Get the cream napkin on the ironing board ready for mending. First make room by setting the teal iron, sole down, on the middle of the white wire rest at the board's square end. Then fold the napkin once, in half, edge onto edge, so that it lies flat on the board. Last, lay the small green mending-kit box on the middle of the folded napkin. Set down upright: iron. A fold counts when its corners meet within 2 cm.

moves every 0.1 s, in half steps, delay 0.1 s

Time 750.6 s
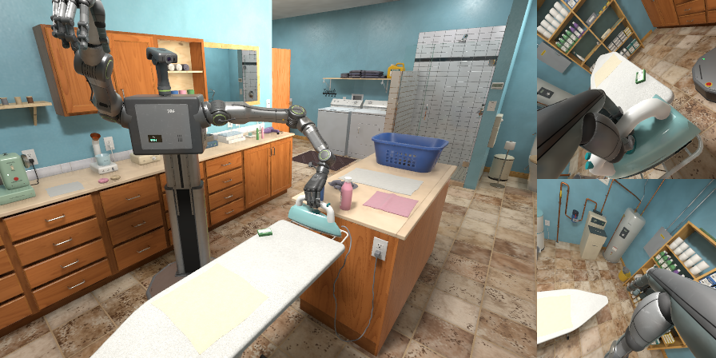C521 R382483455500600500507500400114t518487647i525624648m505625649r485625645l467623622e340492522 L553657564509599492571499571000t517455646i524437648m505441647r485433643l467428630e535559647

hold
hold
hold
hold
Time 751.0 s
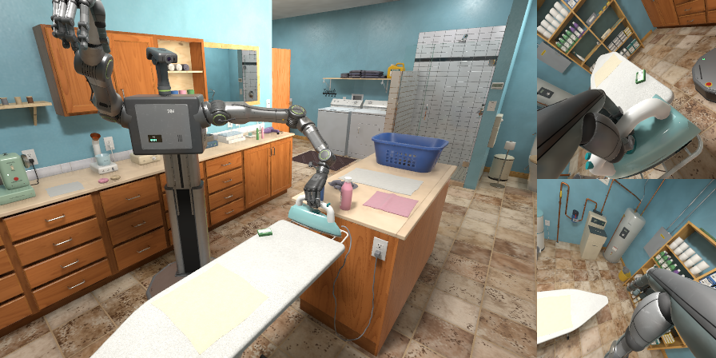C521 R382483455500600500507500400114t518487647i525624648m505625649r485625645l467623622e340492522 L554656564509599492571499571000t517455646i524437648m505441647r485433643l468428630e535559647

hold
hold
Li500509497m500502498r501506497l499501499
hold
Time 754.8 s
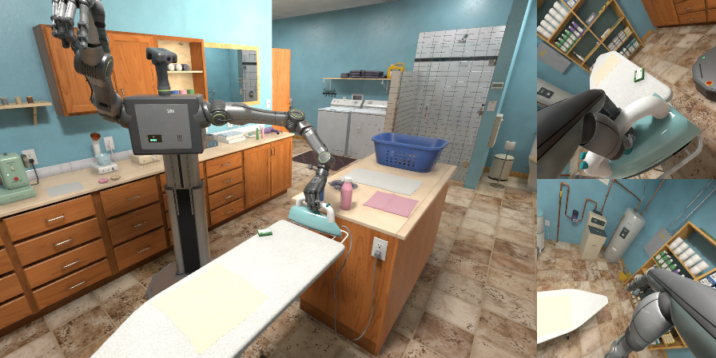C521 R382483455500600500507500400114t518487647i525624648m505625649r485625645l467623622e340492523 L553660564510599492571499571000t518452646i524439649m505444646r486435643l468430629e534564648

L499480501
L499474504500502500500
L501472507500506500500i498511496
R490498507 L503474511500508500500
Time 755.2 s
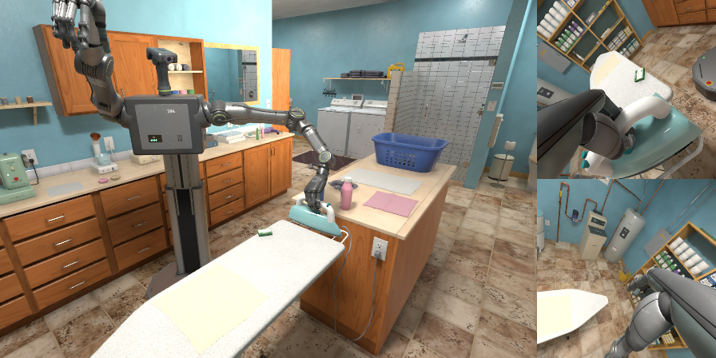C521 R383483455500600500507500400114t518487647i525624648m505625649r485625645l467623622e340492523 L554659564509599492571499570000t519452646i526440649m505444646r486435643l468429629e535562648

L504484510500508500500
L504494510500506500500
L503502506
L500506506
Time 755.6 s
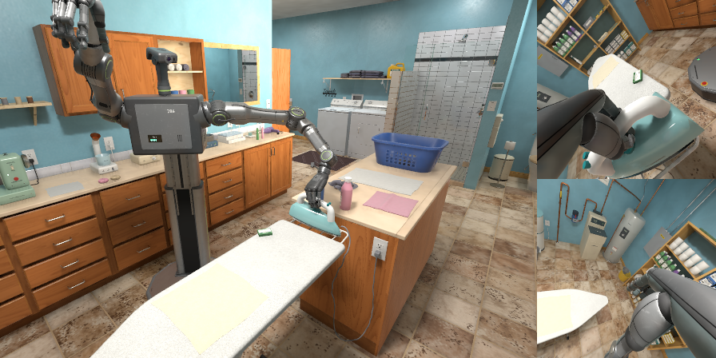C521 R382483455500600500507500400114t518487647i525624648m505625649r485625645l467623622e340493522 L555658565509599492574499567000t518452646i525439649m505444646r486435643l468429629e535562647

L497508503
L497506503
L496506501
L497508503i499513495m501502500l499501500
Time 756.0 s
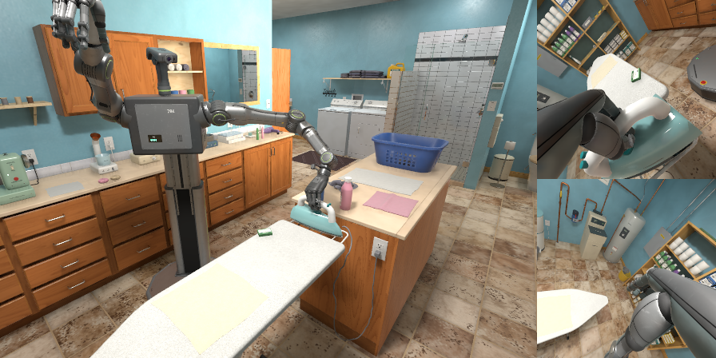C521 R382483455500600500507500400114t518487647i525624648m505625649r485625645l467623622e340492522 L555660565509599492574499567000t518452646i525438649m505444646r486435643l468429629e534565647

hold
L497502503
Lm500503499l500502500
hold
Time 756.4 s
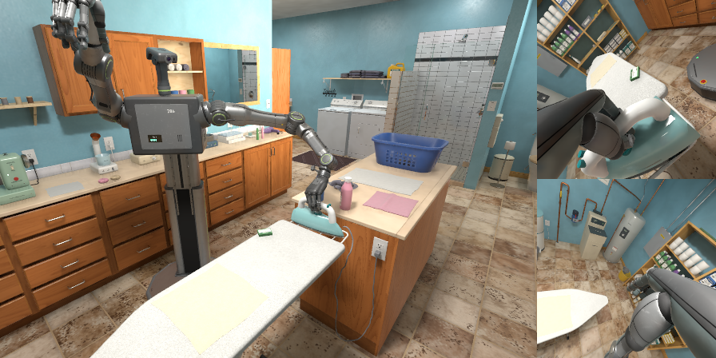C521 R382483455500600500507500400114t518487647i525624648m505625649r485625645l467623622e340492522 L555662565509599492574498567000t518452646i524438649m506444647r486435643l467430629e534568647

hold
hold
Li499514494l500502499
Rt500501500i500499500m500499500r500499500l500499501 L497494503t501486495i500512496
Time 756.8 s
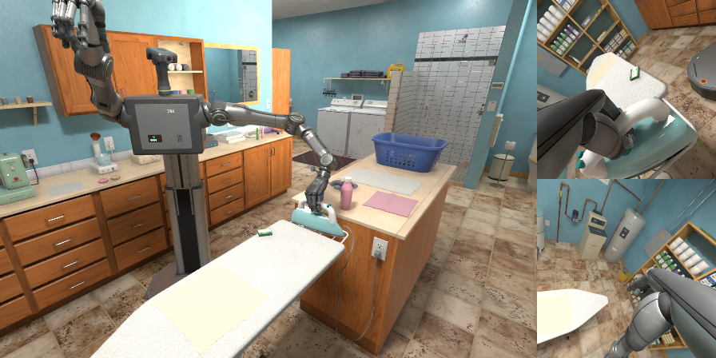C521 R382483455500600500507500400114t518487647i525624648m505625649r485625645l467623622e340492522 L555663565509599492574499567000t518452646i524438649m505444647r486435643l467431629e534569648

R496504504500498500500t500505501i500495501m500495500r500495500l500497502 Lt500495499i500504499m500501500l500501500
R499508501501494501500t500506501i500494501l500496502 Lt500501500i500499500m500499500l500499501
R503520500503486506500t500507501i500494500m500495500r500495500 L496492504r500499500l500498500
R507528496504480507500t500505500i500496500m500495500r500495500l500497502 L497490503i499500499m500498500r500498500l500498500
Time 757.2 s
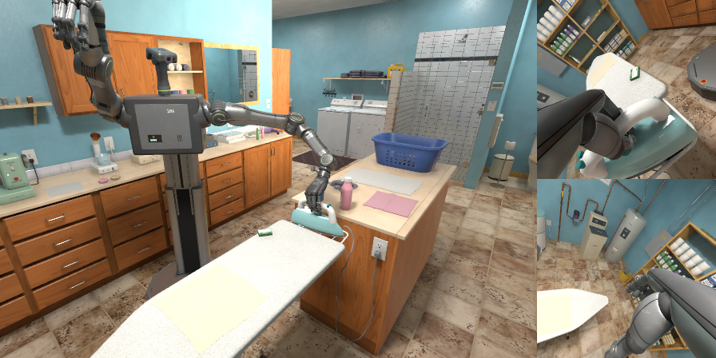C521 R382484455499600501509501400109t518493648i525618650m505620649r485620645l467618625e340493522 L555663565509599492574499567000t519454647i525436650m505444647r486435643l467431630e534569647

R511538494506472511500t500501500i500499500m500499500r500495500 L497488503t499500499l500498500
R513544493506468511500t500504500i500498500m500498500r500497500 L499488504t499502499i500499499m500497500r500497500l500497500
R513550493507464513500t500501500i500499500l500501500 L499486504t499508501i500494500m500491501r500493500l500496500
R513552493506464511500t500502500m500499500l500499500 L499486504t499514501i500490499m500489500r500489501l500492500
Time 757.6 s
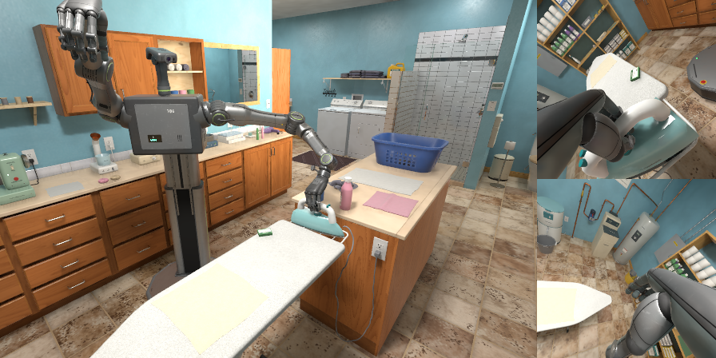C521 R384490453493600503524505403101t518497648i525615649m505617649r485615645l467616626e341495522 L555662565509599492574499567000t518455646i524433649m505441647r486432643l467426630e534568647

R514552491506462511500t500499500m500498500l500499500 L497486503t500515502i500485499m500484502r500489501l500490500
R514552491506462511500t500499500 L497486503t500514501i501486499m500487501r499488501l500485500
R513552493504462510500 L497486503t500512500i501489500m500486501r499488500l500487500
R513552493506464508500 L497484503t500512500i500491501m500486500r500488500l500490500
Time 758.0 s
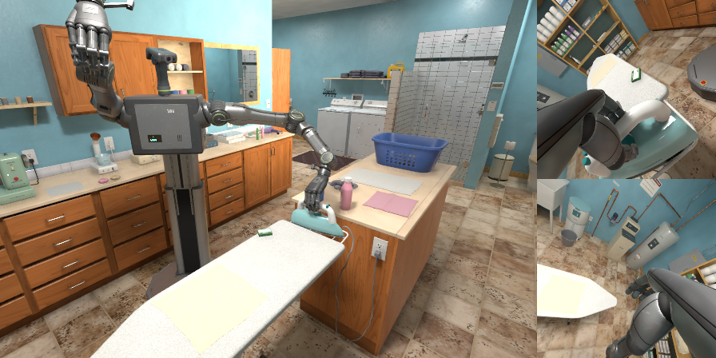C521 R387499451485599505543511411100t518497648i525615649m505615649r485615645l468612628e342499520 L555660565509599492574499567034t518472648i525417648m505424649r485418645l467412630e534566647

R513552493504464507500 L497480503t500512501i500491501m499485501r500488500l500491500
R513552496504464507500 L497474503t500512500i500490500m499486500r500489500l500490500
R513552496504462507500 L497458503t500511500i500490500m500488500r500489500l501493501
R514552497503462506500 L499442504t500511500i500490500m500489500r500489500l501493500
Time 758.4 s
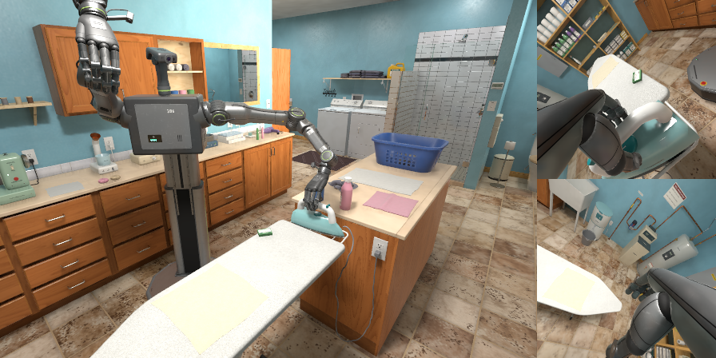C521 R390508449479598503560516422100t518497648i525615649m505615649r485615645l468612628e342502518 L555657565509599492574499567064t517487648i525405649m504406649r485403645l467399630e535563647

R513554496503464506500 L497424503t500511500i500489500m500489500r500489500l500493499
R513554498503464506500 L499412499t500511500i500489500m500489500r500489500l499490496
R511552497501464504500 L500406486499500501500t500511500i500489500m500489500r500489500l499491496
R513552498503464503500 L501404470497498500500m500492500r500493500
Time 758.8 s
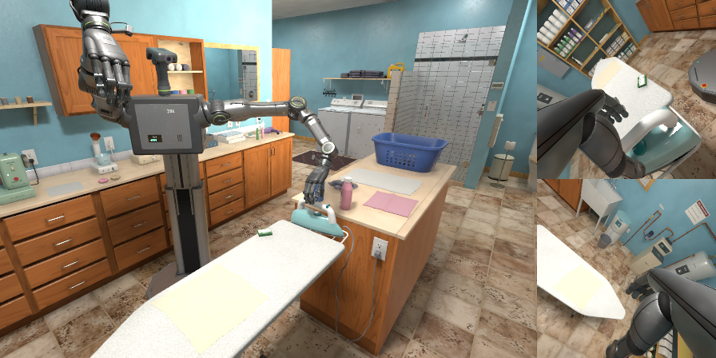C521 R392517448475597500575520437100t518497648i525615649m505615649r485615645l468612628e343507517 L556645565509599492574499567092t517501648i525391649m505391649r485388645l468391629e536547644

R513552498501464501500 L504410445494496500500t500503500r500498500l499493497
R514552500501464501500 L503418422493496499500t500499500r500501500l499495498
R511546500501468501500 L500434414492494500500t500497500
R511540503501472501500 L499448418492494500500
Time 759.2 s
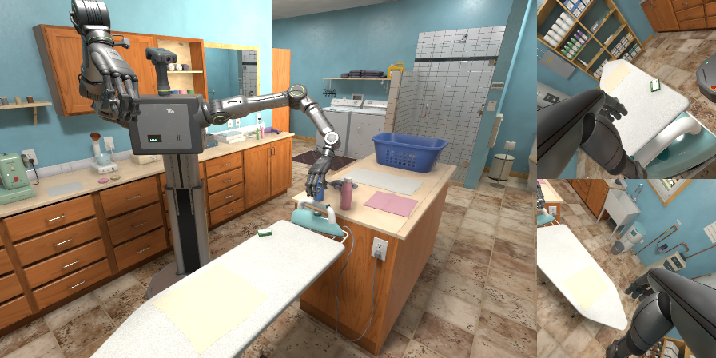C521 R395526446474596496586521454100t518497648i525615649m505615649r485615645l468612628e344512515 L557632554509599489573501568102t517505648i525386649m505385649r485384645l467385627e536531634

R509532506500476500500 L496460424492494500500
R509532506500476500500 L495466422493494499500
R506534503499476499500 L489470417494494500500
R506536503499476499500 L488472410494494500500
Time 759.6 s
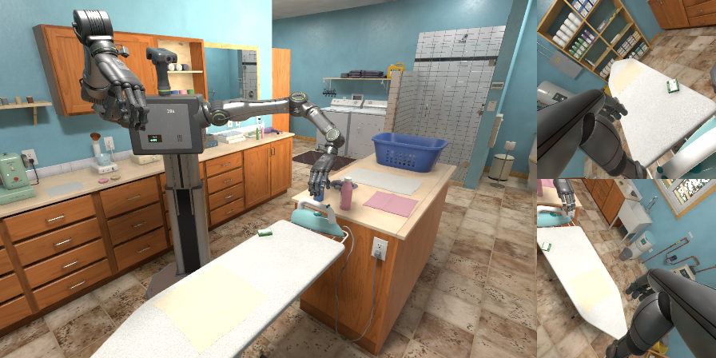C521 R398532446474596492592522468100t518497648i525615649m505615649r485615645l468612628e345515515 L557625539510599486570503571100t518503648i525386649m505385649r485384645l467384626e537544633

R507538504499474499500 L485472404493494501500
R510540504500474497500 L480470397493494501500
R513542504500472497500 L475470391494494503500
R514544505500470497500 L467468384494494503500
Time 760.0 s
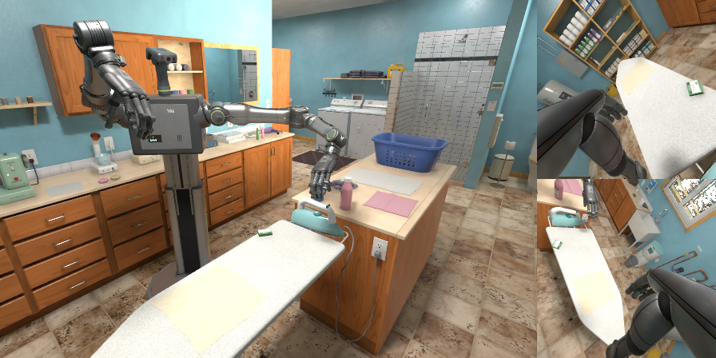C521 R400538445476596488596521481100t518497648i525615649m505615649r485615645l468612628e345519513 L555622524509598484568506573100t518503648i525386649m505385649r485384645l467384626e538557627

R514548505499468496500 L462468379
R514550505499466496500 L455466375497496503500
R513552507497466494500 L448466373497496503500
R514550508497466494500 L442466373499496504500
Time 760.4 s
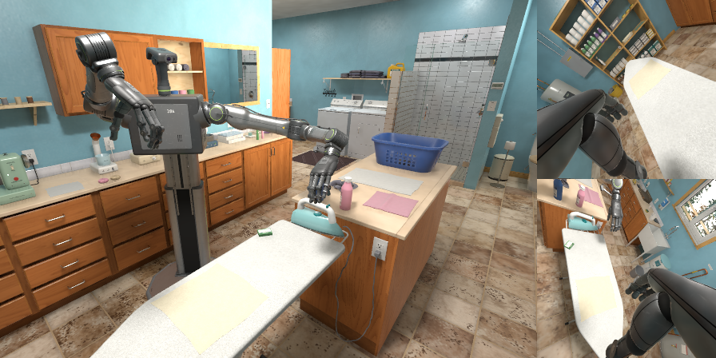C521 R403546445480597483598520498100t518497648i525615649m505615649r485615645l468612628e345524513 L550617504507598483566508574100t518503648i525386649m505385649r485384645l467384626e536571611

R516552510496468493500 L438466375499496504500
R517552511497468492500 L432466378499496504500
R517552511497468492500 L428466379
R517552511497468492500 L425468382500498503500
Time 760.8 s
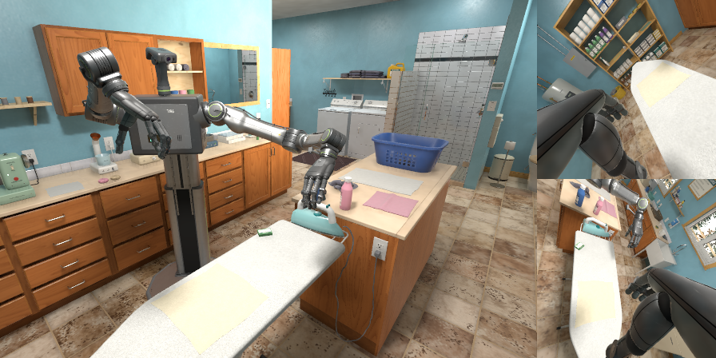C521 R408555445489597478597515519100t518497648i525615649m505615649r485615645l468612628e346532511 L539612480504598483564511576100t518503648i525386649m505385649r485384645l467384626e527581583

R517552511496468490500 L421468384
R519552513496468490500 L415468386500500503500
R519552513494470489500 L410468389501500501500
R519552515494470489500 L407468392501500501500
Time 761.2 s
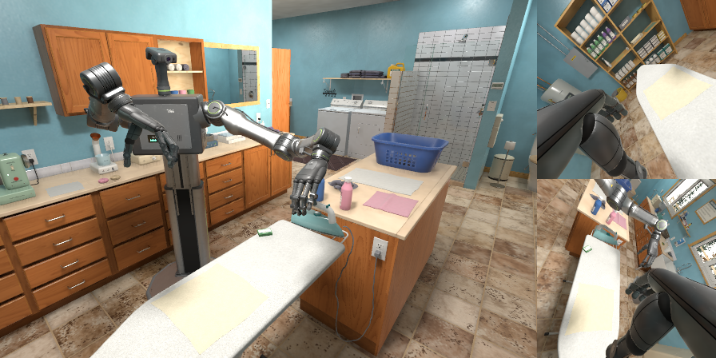C521 R411563445497597475593512534100t518497648i525615649m505615649r485615645l468612628e346536511 L528608463503599483564511576100t518503648i525386649m505385649r485384645l467384626e519582567

R519552515493470487500 L404468398503500500500
R517552517493470487500 L400468402
R520552517493472487500 L394466405501502499500
R521552518494472486500 L390466409503502497500
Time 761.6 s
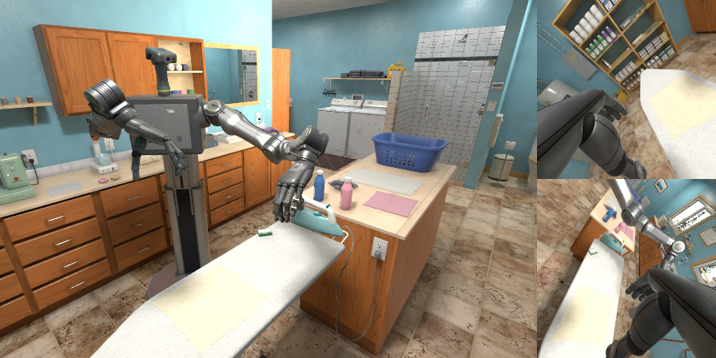C521 R415572446508596472587507549100t518497648i525615649m505615649r485615645l468612628e347544511 L513603445502599485564510577100t518503648i525386649m505385649r485384645l467384626e507579548

R521552518493474485500 L387466412503502497500
R520552517493474485500 L383468419504502496500
R519552518493474485500 L379468424
R520552520491474483500 L375466431503502494500
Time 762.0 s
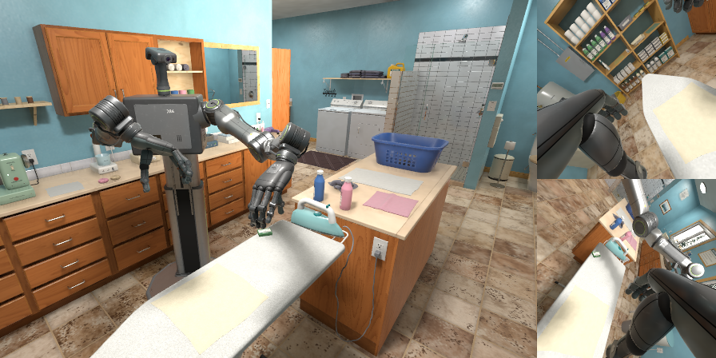C521 R420581448520593470579503561100t518497648i525615649m505615649r485615645l468612628e347552511 L495599430503599488565507576100t518503648i525386649m505385649r485384645l467384626e492572532

R520550520491476483500 L376466438501502493500
R519546518491478486500 L383468448503502491500
R514538517493482487500 L396472460501502493500
R510530515496486490500 L420478473
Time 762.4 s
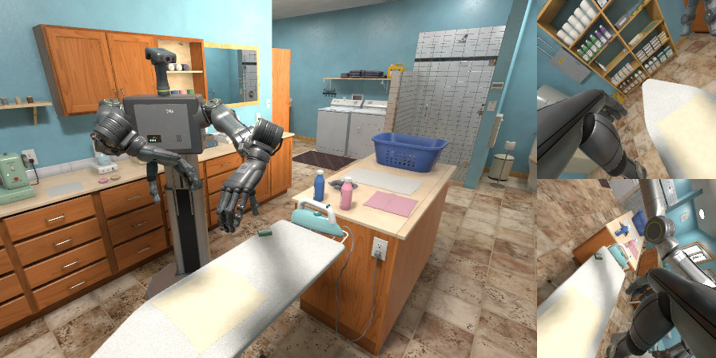C521 R425589450532590470570499572100t518497648i525615649m505615649r485615645l468612628e347559512 L476594419506599490566503575100t518503648i525386649m505385649r485384645l467384626e477564521

R506520514496490493500 L445484485501500496500
L469490495
R500502508
hold
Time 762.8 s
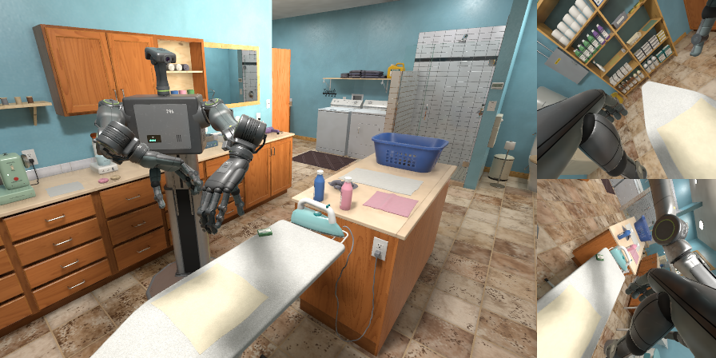C521 R427592451537588470566498575100t518497648i525615649m505615649r485615645l468612628e348562513 L468592415508599492566501575100t518503648i525386649m505385649r485384645l467384626e468559517

hold
hold
hold
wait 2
L496498510
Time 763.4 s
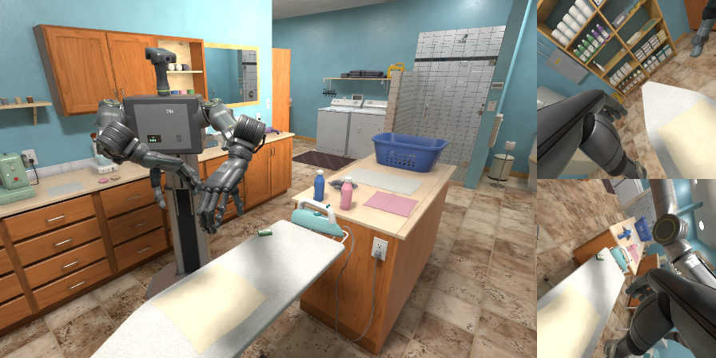C521 R427592451537588470566498575100t518497648i525615649m505615649r485615645l468612628e348561513 L468592415508599491566501575100t518503648i525386649m505385649r485384645l467384626e468559517

hold
L496498510
hold
hold
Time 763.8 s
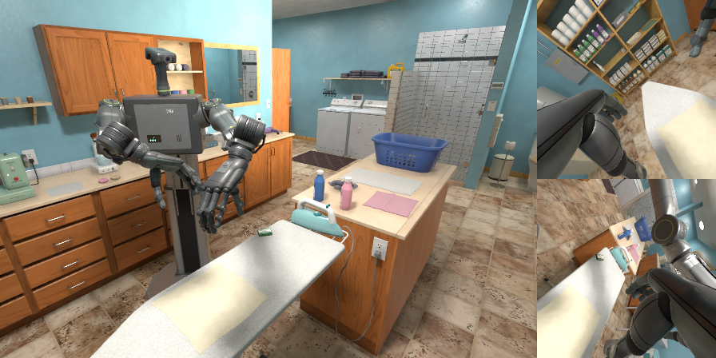C521 R427592451537588470566498575100t518497648i525615649m505615649r485615645l468612628e348561513 L468592415508599491566501575100t518503648i525386649m505385649r485384645l467384626e468560517

hold
R494498509 L496498507
R494504509 L496502507
R494512509e501498499 L496512507e493502496
R496522507e501508499 L496522507e493512496
R496534507e503520497 L497534506e493524496
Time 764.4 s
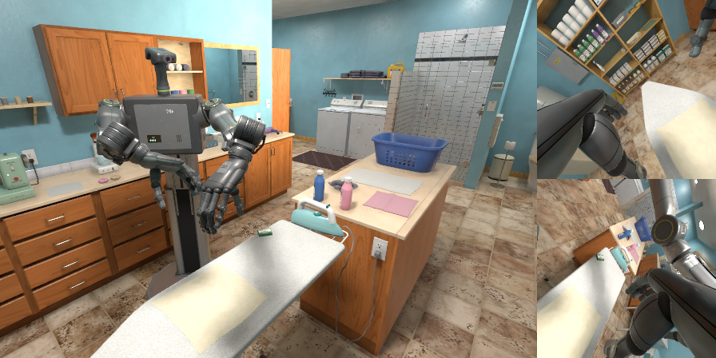C521 R427593451537588470566498575100t518497648i525615649m505615649r485615645l468612628e348562513 L468593416508599491566501575100t518503648i525386649m505385649r485384645l467384626e469561517

R494544506e503528497 L496542504e491530494
R494552506e501536499 L496552504e493538496
R496562507e501542499 L494560506e493546496
R496564507e503546500 L496564507e494550497
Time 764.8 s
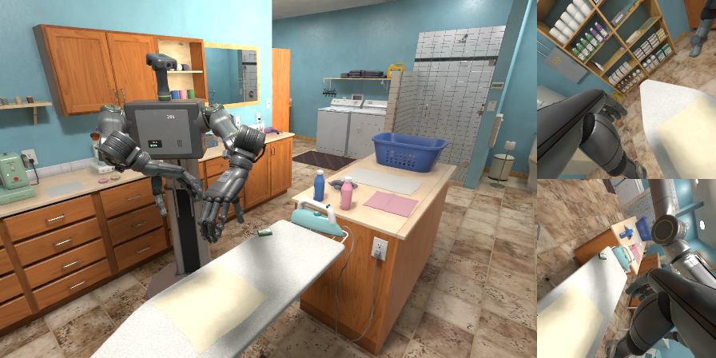C521 R427601451537588470566498575100t518497648i525615649m505615649r485615645l468612628e348572513 L468601415508599491566501575100t518503648i525386649m505385649r485384645l467384626e469571517

R496564507e503546500 L496562507e493548496
R496560507e501544499 L497560506e493548496
R496558507e501542499 L497556506e493546496
R494556509e501542499 L497556506e493544496
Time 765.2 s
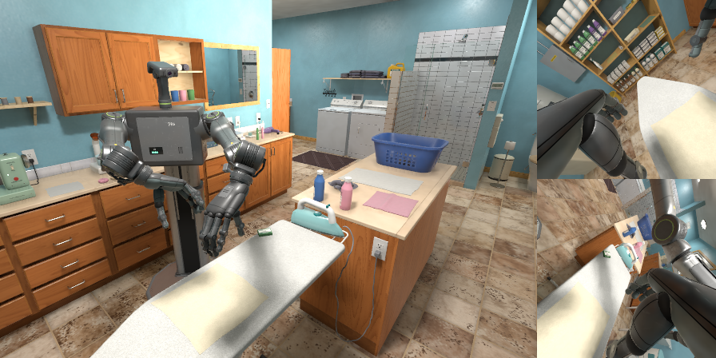C521 R427611451537588470566498575100t518497648i525615649m505615649r485615645l468612628e348579513 L468611416508599491566501575100t518503648i525386649m505385649r485384645l467384626e469579518

R496552507e501538499 L497552506e493540496
R496552507e501540499 L497552506e493542496
R496554507e501540499 L496554507e493544496
R496554507e501540499 L496552507e493542496
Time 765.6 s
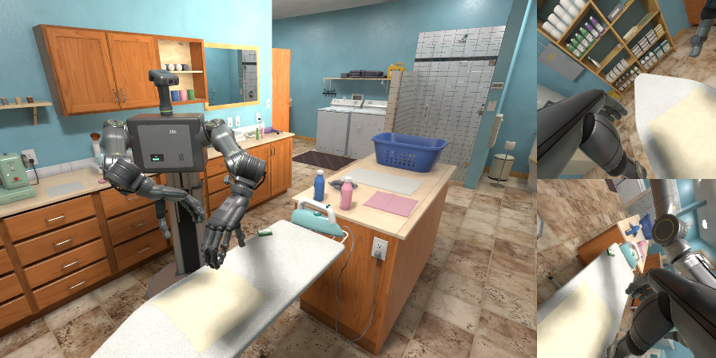C521 R427622451537588470566498575100t518497648i525615649m505615649r485615645l468612628e348591513 L468621416508599491566501575100t518503648i525386649m505385649r485384645l467384626e469591518

R496550507e501538499 L497550506e493540496
R496552507e501540499 L496552504e493542496
R496554507e501542499 L496554504e493544496
R494558506e501544499 L497556506e493548496
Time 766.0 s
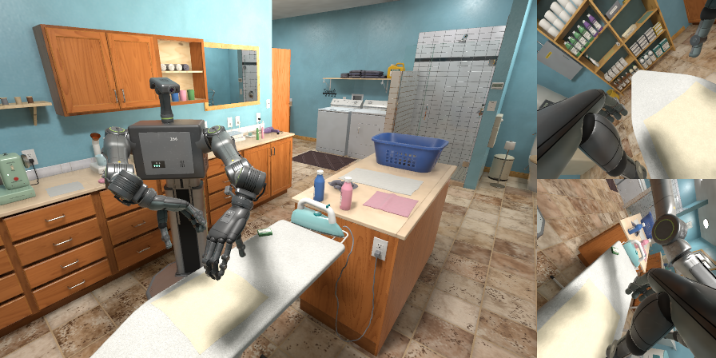C521 R427630451537588470566498575100t518497648i525615649m505615649r485615645l468612628e348598513 L468629416508599491566501575100t518503648i525386649m505385649r485384645l467384626e469597517

R494558506e501544499 L497556506e493548496
R494560506e501546499 L497560506e494550497
R496558507e501546499 L497558506e493548496
R496560507e501546499 L497560506e493550496
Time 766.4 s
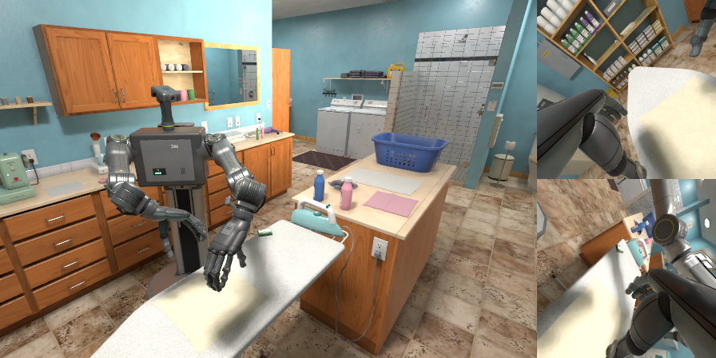C521 R427639451537588470566498575100t518497648i525615649m505615649r485615645l468612628e348608513 L468639416508599491566501575100t518503648i525386649m505385649r485384645l467384626e469607517

R496558507e501546499 L496556504e493548496
R496560507e501546499 L496558504e493550496
R496558507e501546499 L496556504e493548496
R497558506e501544499 L497556506e494548497
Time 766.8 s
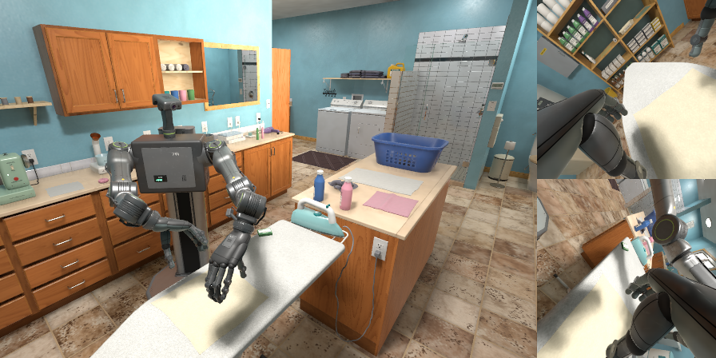C521 R427650451537588470566498575100t518497648i525615649m505615649r485615645l468612628e348618513 L468649416508599491566501575100t518503648i525386649m505385649r485384645l467384626e469617517

R497556506e501544499 L497556506e494548497
R497556506e501544499 L497556506e494548497
R496552507e501544499 L497552506e493546496
R494546506e501540499 L497546506e493542496
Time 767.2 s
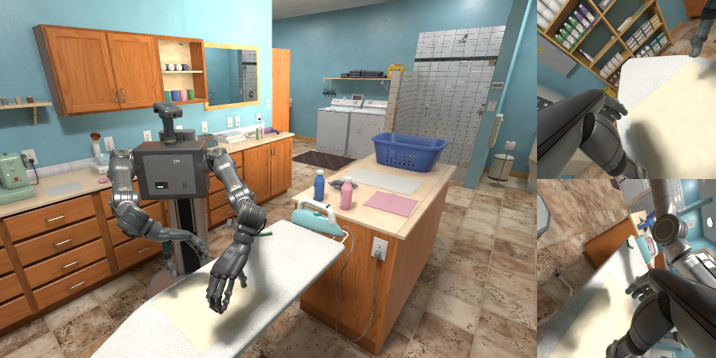C521 R427659451537588470566498575100t518497648i525615649m505615649r485615645l468612628e348627513 L468659416508599491566501575100t518503648i525386649m505385649r485384645l467384626e468627517

R494536506e501530499 L497536506e493532496
R494526506 L496524504
R497514506 L496512504
hold
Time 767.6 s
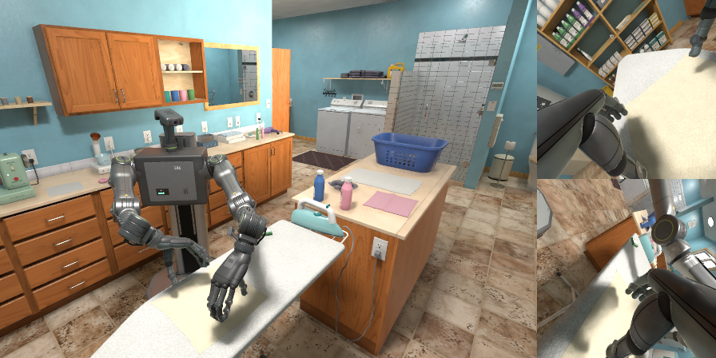C521 R427666451537588470566498575100t518497648i525615649m505615649r485615645l468612628e348635513 L468666416508599491566501575100t518503648i525386649m505385649r485384645l467384626e468634517

hold
hold
hold
hold
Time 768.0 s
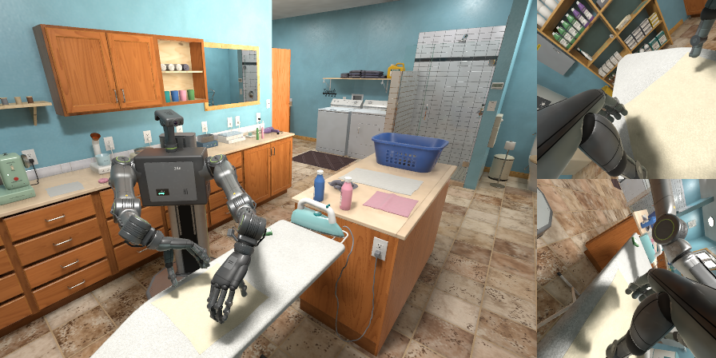C521 R427667451537588470566498575100t518497648i525615649m505615649r485615645l468612628e348635513 L467667416508599491566501575100t518503648i525386649m505385649r485384645l467384626e468635517

L497498506
hold
R496504507 L497504506
R496510507 L499510504
R494522509501500499500 L499522504499500499500
R494530509 L499530504
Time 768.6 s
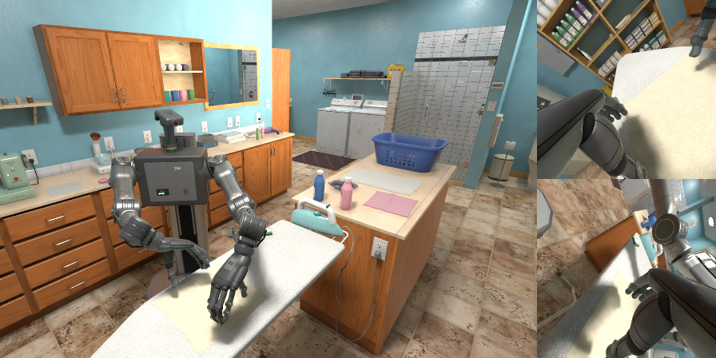C521 R427668451537588470566498575100t518497648i525615649m505615649r485615645l468612628e348636513 L468668416508599491566501575100t518503648i525386649m505385649r485384645l467384626e468635517

R494536509 L499538504
R494538509 L499540504
R496534507 L497536503
R496528507 L497528503
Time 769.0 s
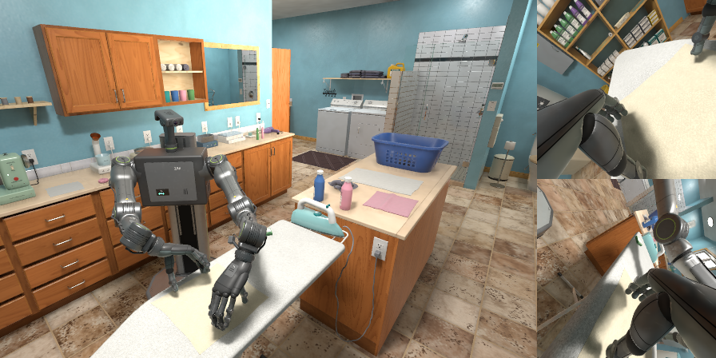C521 R426674452538588470566497575100t518497648i525615649m505615649r485615645l468612628e347640513 L468674415509599491566501575100t518503648i525386649m505385649r485384645l467384626e469639518

R496520507 L496520504
L497512506
R497504506
R496500504
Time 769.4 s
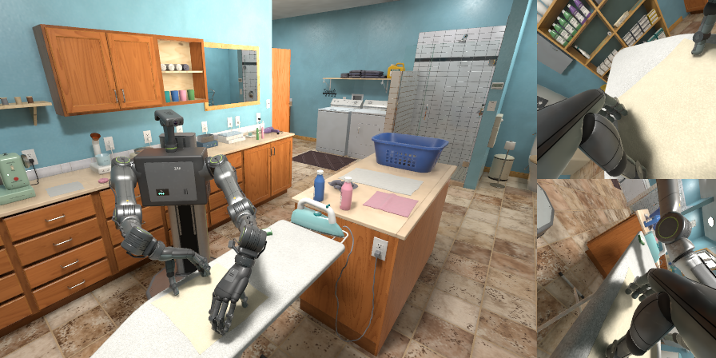C521 R426678452538588470566497575100t518497648i525615649m505615649r485615645l468612628e347643514 L468678415509599491566501575100t518503648i525386649m505385649r485384645l467384626e468641518

hold
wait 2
Lt501500500
R496496507 L499498504
R493494510 L500498503
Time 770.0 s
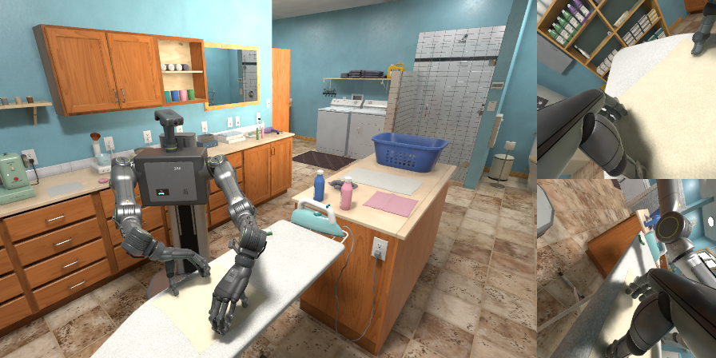C521 R426678452538588470566497575100t518497648i525615649m505615649r485615645l468612628e347643514 L468678415509599491566501575100t518503648i525386649m505385649r485384645l467384626e468642518

hold
hold
Lt499500499
hold
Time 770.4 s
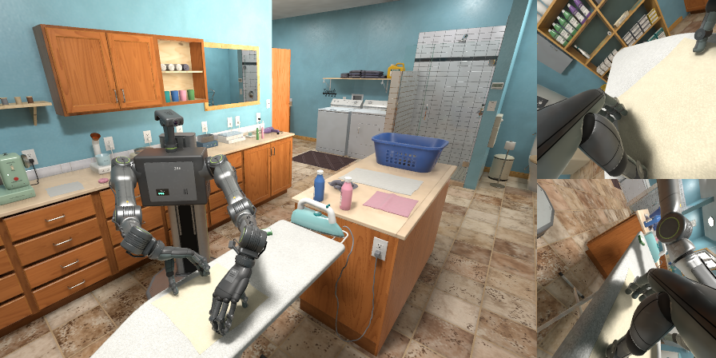C521 R426678452538588470566497575100t518497648i525615649m505615649r485615645l468612628e347645514 L468678415509599491566501575100t519503648i525386649m505385649r485384645l467384626e468641518

R497498506
hold
R497500506 L496500504t500500501
R499504504 L497504503
R501506501 L497508503
